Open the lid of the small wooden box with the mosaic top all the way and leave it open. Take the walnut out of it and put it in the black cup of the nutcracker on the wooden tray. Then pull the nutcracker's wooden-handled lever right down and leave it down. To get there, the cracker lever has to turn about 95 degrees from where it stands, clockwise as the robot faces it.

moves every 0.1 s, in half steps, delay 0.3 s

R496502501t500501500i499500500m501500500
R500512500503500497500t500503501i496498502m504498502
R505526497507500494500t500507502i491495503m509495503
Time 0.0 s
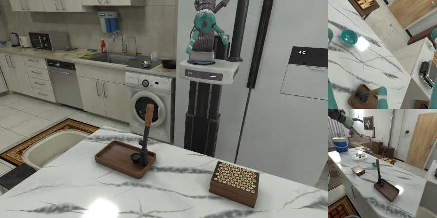C527 R533521415484544412402482508119t500431623i559534623m441534623e549463510

R517552492516498488500t500503501i497498501m503498501
R528578489523498483500t500511502i486492503m514492503
R538598485526498480500t500501499i501501498m499501498
R542606484524498480500t500501498i501501497m499501497
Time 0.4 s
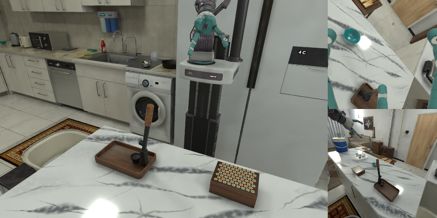C527 R534524415486547413402484508112t500436625i554531625m446531625e549463509

R542608486521498483500t500499498
R542608488517498484500t500502499i499499498m501499498
R545608490515500484500t500505499i497498499m503498499
R545608492511500483500t500505500i496498500m504498500
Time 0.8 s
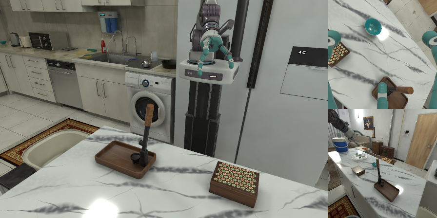C527 R541543412494563422400496505106t500440624i551530624m449530624e547464495

R544608496507500484500t500504500i495497500m505497500
R545610498505500487500t500503500i495497500m505497500
R544610502503500487500t500508500i495497500m505497500
R544610504501500485500t500509500i495497500m505497500
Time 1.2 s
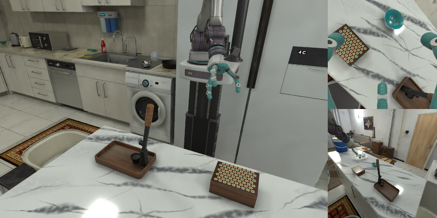C527 R550564410501570428400506505098t500445623i548528623m452528623e549472474

R543608507501500485500t500508500i495497500m505497500
R541608509501500485500t500506500i495497500m505497500
R541608509501500485500t500505500i495497500m505497500
R541610511501500485500t500499500i495497500m505497500
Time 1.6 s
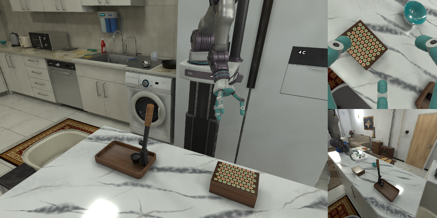C527 R560586410507571430401516505083t500453623i542524623m458524623e554488454

R539610508499500486500t500499500
R538610506499500486500t500500499i499499500m501499500
R535608500499502486500t500506500i494496500m506496500
R530604495499504486500t500501500i499500500m501500500
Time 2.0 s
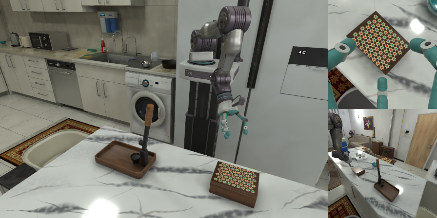C527 R568608411514570430403525506072t500457623i537521623m463521623e561511441

R523588491499504488500t500505500i493496499m507496499
R514564489498504490500t500499500i502501500m498501500
R506538490
hold
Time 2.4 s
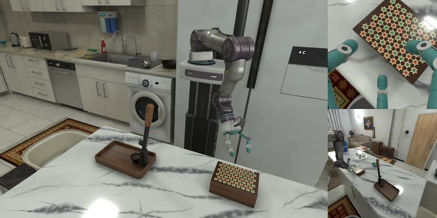C527 R575630410519568429406534508065t500460623i533519623m467519623e567535437

hold
hold
hold
R496502501
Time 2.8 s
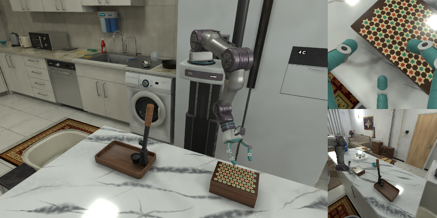C527 R577636408520567428407537509067t500459623i535520623m465520623e568544438

hold
R494502501
R494504501
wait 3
R498508492
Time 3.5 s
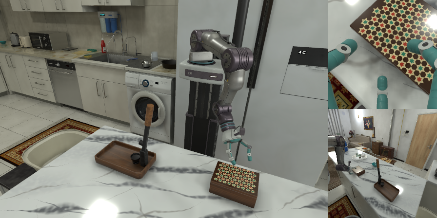C527 R577636408520567428407537509067t500459623i535520623m465520623e568544438

R499514480500502498500
R501514469
R502508465
R499504469500502500500
R497500476
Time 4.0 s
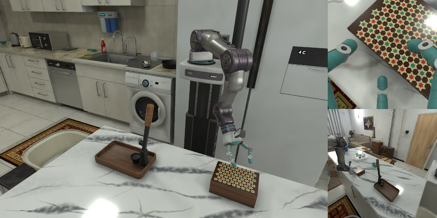C527 R577638405519567428408537510067t500459623i535520623m465520623e568545438

R495490487
R497476495
R492456494500502500500
R488440484500504500500
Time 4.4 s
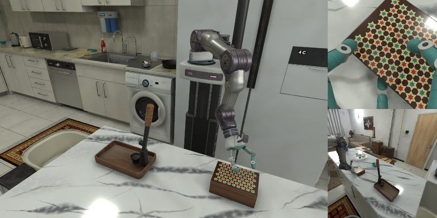C527 R578639399519567428408537511067t500459623i535520623m465520623e567545438

R480426468502506500500
R473420453502508502500
R466422440504510501500
R460430433507510503500
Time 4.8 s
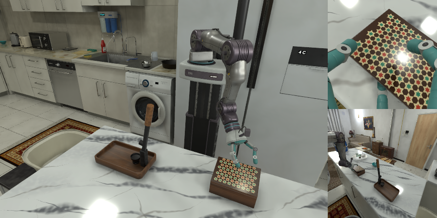C527 R577629397518567428408537512068t500459623i535520623m464521623e566537437

R456444424509512502500
R453458418508512500500
R455476420508512500500m502499500
R460490431506510501500
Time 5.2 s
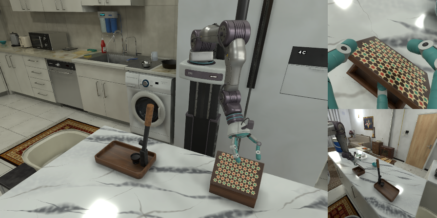C527 R570614385512570430409535520068t500459623i535520623m464521623e562521438

R469500452504506501500
R477504470
R485504487500502500500m499500500
hold
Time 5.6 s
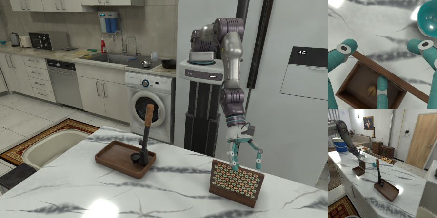C527 R563609369506574433410534529068t500459623i535520623m465520623e556519437

hold
R497500503
hold
hold
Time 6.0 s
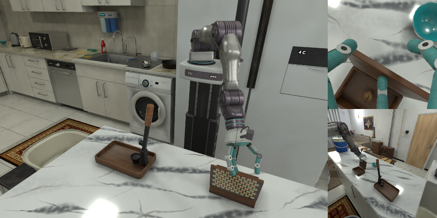C527 R561610366505575434411533530068t500459623i535520623m465520623e555522437

R501502512500496502500
R506504525503492505500
R513506546507484511500t500505500i494496500m507496500
R518510562509478514500t500512499i486492498m514492498
R519522567512476516500t500504500i497498500m503498500
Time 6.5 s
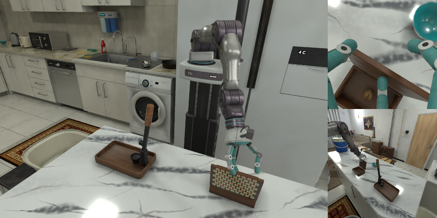C527 R561610368506575434410532529068t500459623i535520623m464521623e555521437

R519540567514474517500t500507499i493496499m507496499
R515560558514472517500t500500501i502501501m498501501
R511576549516472517500i501500501m500500501
R508582543516474517500t500503500i496498500m504497500
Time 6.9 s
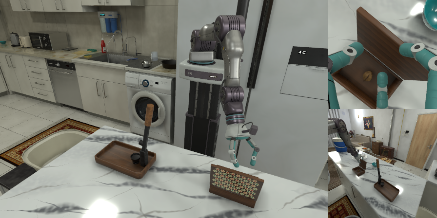C527 R565613379507580440404522517051t500467623i527516622m472516623e557518438

R507578539516478515500t500501500i499500500m501500500
R505560530512482509500t500505499i494496499m506497499
R502540520508488506500t500501500i501501500m499500500
R501520512
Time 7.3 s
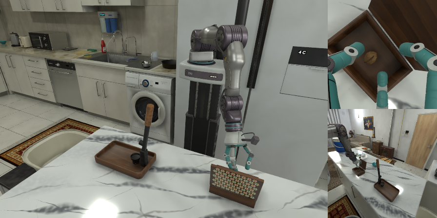C527 R568628389508586450400509500046t500469623i525515623m475515623e560525437

hold
hold
hold
hold
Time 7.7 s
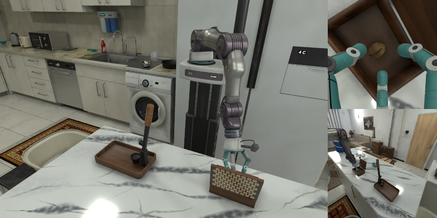C527 R569635392507589455400505493044t500471623i525514623m475514623e561532436

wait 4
R498512500504500501500i499500500
R498526498509500502500m501500500
R499542496513500501500t500504499i495497499m505497499
R499550496515500503500t500501500i499500500m501500500
R497548497515498503500
R498538498511500502500t500498501
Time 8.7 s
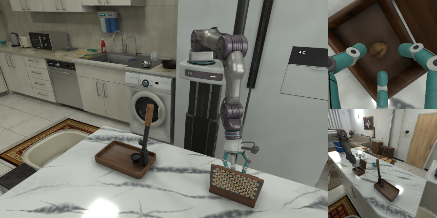C527 R569637392507590458400505493045t500471623i525515623m475515623e561534436

R498528498508500500500
R498522500506500501500
R498512500
hold
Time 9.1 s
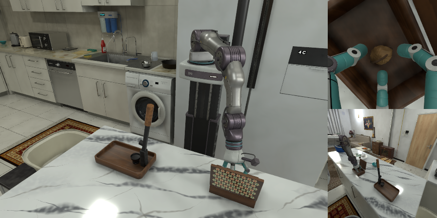C527 R569646391505594467400503493043t500472623i524514623m476514623e561543436

hold
Rt500507499i496497500m505497500
Rt500513499i490494500m510494500
Rt500512500m510494500
Rt500502499i497498499m503498499
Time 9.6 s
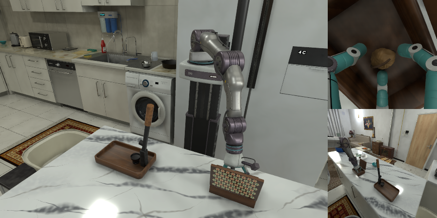C527 R569649391505595470400503494043t500471624i524514623m476514623e561547437

Rt500504497i493496496m507496496
Rt500509495i488493493m512493493
Rt500511496i487492494m513492494
hold
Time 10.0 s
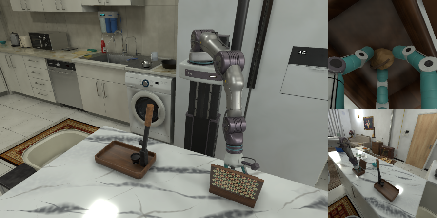C527 R569649391505595469400503494028t500480624i519511624m482510624e561547437

hold
hold
R497494503494496499500
R497484505488494501500
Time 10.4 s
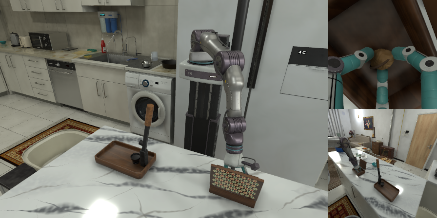C527 R569649391505595470400503494026t500481622i517510622m483510622e561547437

R492468510482490500500
R483456514476488501500
R467448524468488505500
R450446534465490508500
R428450545465494510500
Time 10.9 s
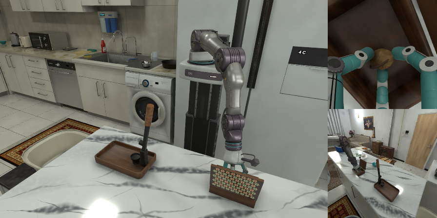C527 R569646392506593463401502489026t500481623i517510622m483510622e561542436

R412460553470498513500
R400476556477504516500
R394488559481508517500
R393498559488512517500
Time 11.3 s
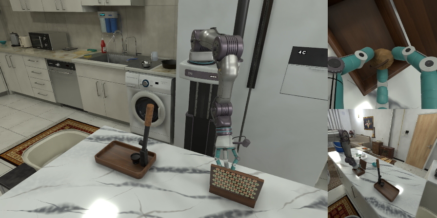C527 R560635397505582443402495483026t500481623i517510622m483510622e556533435

R393502559491516516500
R393504559497518515500
R393504559500518516500
R393506559502520516500
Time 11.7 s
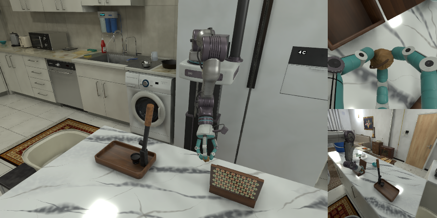C527 R541630408494574433402482488026t500481623i517510622m483510622e543535435

R393506559506520515500
R394504559507520515500t500510495i489492494m511492494
R394504557509520512500i489492494m511492494
R394506557513520511500i489492494m511492494
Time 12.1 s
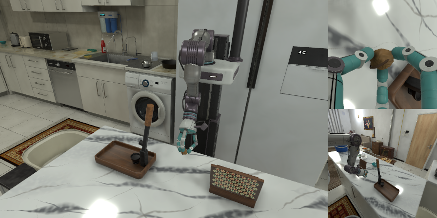C527 R520631419479572433404472500026t500481623i517510622m483510622e526539438

R392506555514520509500i489492494m511492494
R388504548518516508500t500510496i489492495m511492495
R388504538524510505500i489492495m511492495
R401504514528498504500i489492495m511492495
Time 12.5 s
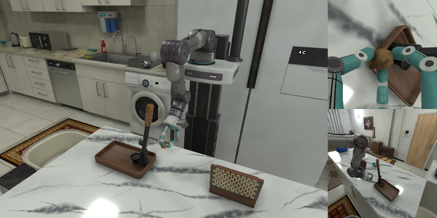C527 R500631430464573442408463511026t500481622i517510622m483510622e510539446

R418502492527488502500i489492494m511492494
R447500481522486499500i489492494m511492494
R471500482514488499500i489491494m511492494
R490500490i489492494m511492494
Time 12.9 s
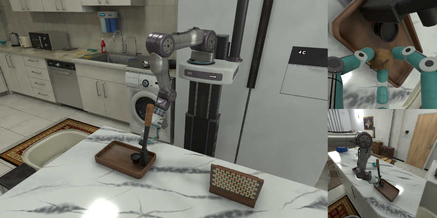C527 R479632437457579456410457510026t500481622i517510622m483510622e497533456

R497500497502496500500i489491494m511492494
Ri489491494m511492494
R500502502500500500500i489491495m511492495
Ri489491495m511492495
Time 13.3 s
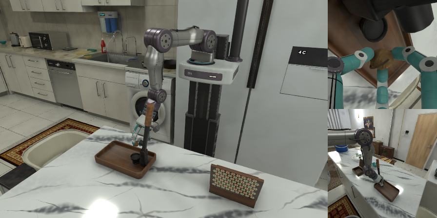C527 R472632433461584462410457498026t500481622i517510622m483510622e496530457

R499508496502500498500i489491494m511492494
R501518485505498495500i489491494m511492494
R501528475508496492500i489491494m511491494
R501532469510494490500i489491494m511492494
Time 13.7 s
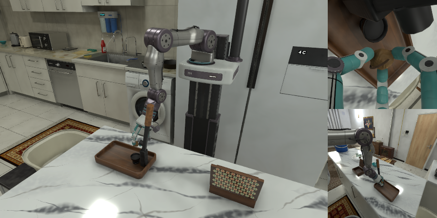C527 R472632433461584462410457498026t500481622i517510622m483510623e496529457

R502530473510494491500i489491494m511491494
R502524483506496492500i489491494m511491494
R500514492t500505498i494495497m506496497
R500508498502500498500t500501500i499500500m501500500
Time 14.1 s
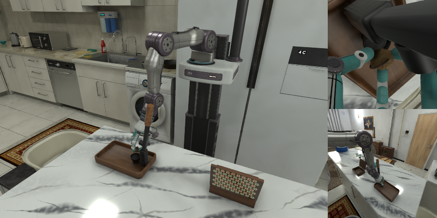C527 R472638428468588466407463492026t500481622i517510622m483510622e498533456

Rt500498500i502501500m498501500
Rt500497500i502501500m498501500
hold
hold
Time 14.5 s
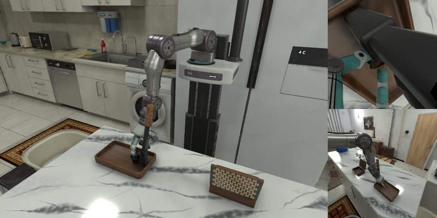C527 R472640426470590468407466490028t500481622i519511623m482510623e498535455

Rt500496501
hold
Rt500495502
Rt500494502
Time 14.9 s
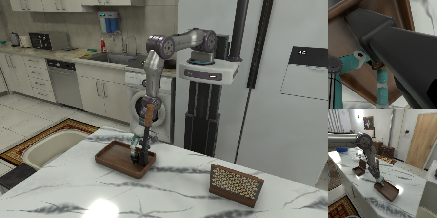C527 R472640426470590468407466490030t500481621i520512623m480511623e498535455

hold
Rt500494502
R501500504t500493502
R503490505496502501500
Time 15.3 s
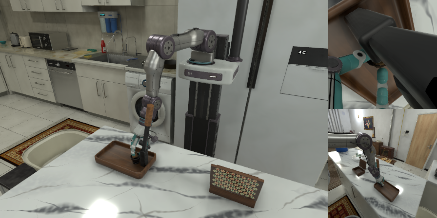C527 R472640426470590468407466490030t500480622i520512623m480511623e498535455

R506476507492506502500t500493502
R513456513486512503500t500499500m499501500
R524436523480516504500t500500499i502501500m497502500
R534422531474522504500i503502500
R538416532468526503500t500496500i506503500m494503500
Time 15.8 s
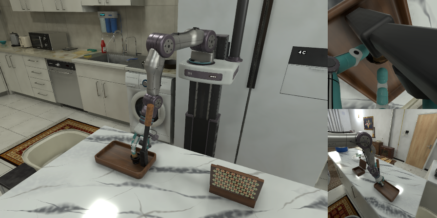C527 R473638426469589467407465493035t500474623i520512623m480511623e498533455

R539414526466526502500
R534414515467524497500t500494500i506503500m494503500
R531410499466524493500t500494500i505503500m495503500
R526408480465522492500
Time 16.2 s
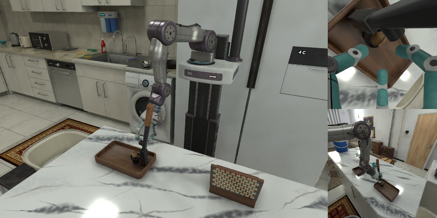C527 R479623431461582457408463512040t500473623i523513623m477513623e500521455

R520414452469514489500
R513428431473508490500
R502450428480502494500
R494472438487500497500t500505500i496498500m504498500
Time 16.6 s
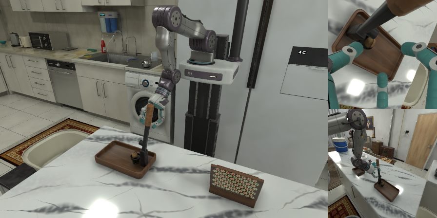C527 R485604431456572446411472535054t500466623i529517623m471517623e505508456

R487484452491500498500
R484490467494502499500
R488494484t500501500i499499500m501500500
R495500497498500500500t500504499i494497499m506497499
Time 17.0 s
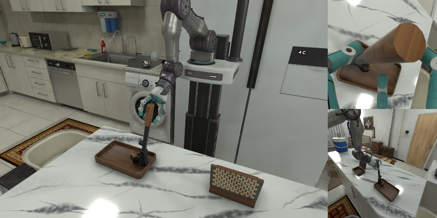C527 R486593418457566438411481542054t500466623i529517623m471517623e512500456

Rt500502500i498499500m502499500
R500502502t500504499i495497499m505497499
Rt500499501i501501501m499500501
Rt500506499i492495498m508495498
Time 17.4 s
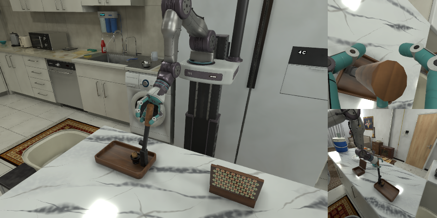C527 R484591413457564437411483543045t500471623i525515623m475515623e513500456

Rt500509501i493496501m507496501
Rt500511501i492495501m508495501
Rt500508497i489494496m511494496
Rt500503500i497498500m503498500
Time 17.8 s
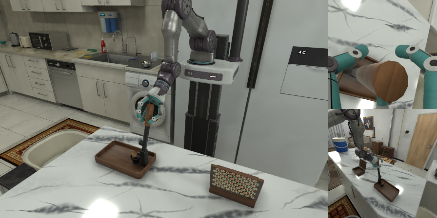C527 R484591413457564437411483543033t500475622i520511622m480511622e513500456

Rt500508497i491495496m509495496
R495502505498504498500t500514494i485492491m515492491
R488500509495508495500i485491490m515491490
R479500515491516490500t500505498i496498498m505497497
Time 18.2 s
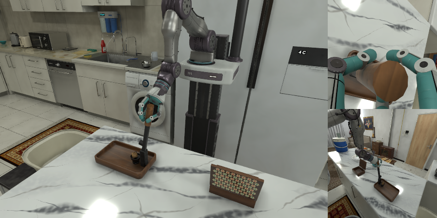C527 R484591413457564437411483543015t500485622i511507621m488507621e513500456

R470498523488524484500t500501500i502501502m501499500
R465498528485530481500t500500501i504502503m500500501
R462500529483532481500t500499501i504502503m499501501
R462504529481532482500t500499501i504502502m498501501
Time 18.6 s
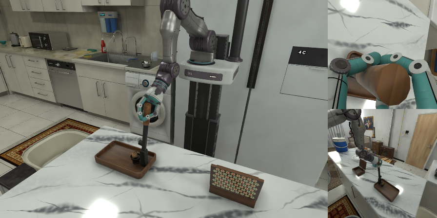C527 R481591414455564438414489550000t500491620i503502617m494504619e512500457

R461506527481532482500t500499501i504502502m497502502
R459510528481532482500i504502502
R457512528481532482500t500499500m497502501
R455514529480532484500i503501501
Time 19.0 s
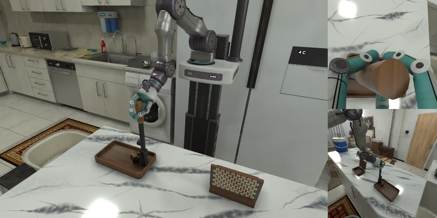C527 R474591419450563441427506568007t500488622i508504620m492505621e508500459

R453516527480532484500
R451520528480532484500
R449526528480532484500t500499501m499501501
R447530528480532486500t500498501i502501501m498501501
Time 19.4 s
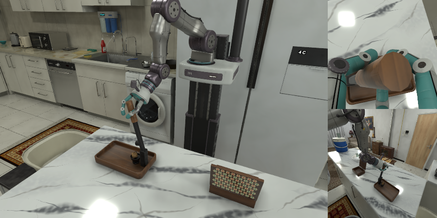C527 R465593424445562444445524580013t500486622i511506622m489506622e503503462

R445536531478532486500
R445544531478532486500
R444554533478532486500
R446560533477532489500
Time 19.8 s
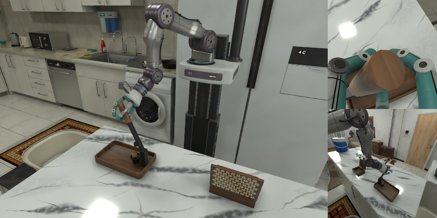C527 R455598429439561449468540586016t500485623i513507623m487507623e497508464

R452562531477530489500
R459564526475528487500
R464568523475528487500
R470570521474528485500
